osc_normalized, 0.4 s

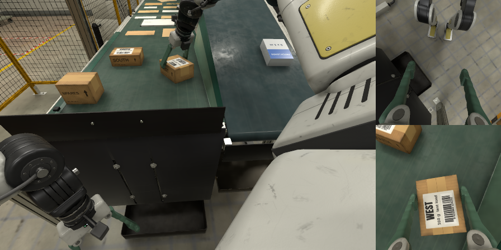R 824 -629 864, 46 -8 -88, -21 -98 -2, 115. L 456 -5 648, -38 0 -92, 0 100 0, 124. Camera 238 -62 1211, 48 -54 -69, -75 -66 0

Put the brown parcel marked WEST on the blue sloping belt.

[-0.051, 0.006, 0.196, -0.020, -0.017, -0.054, -0.78, 0.000, 0.000, 0.000, 0.000, 0.000, 0.000, -1.00]
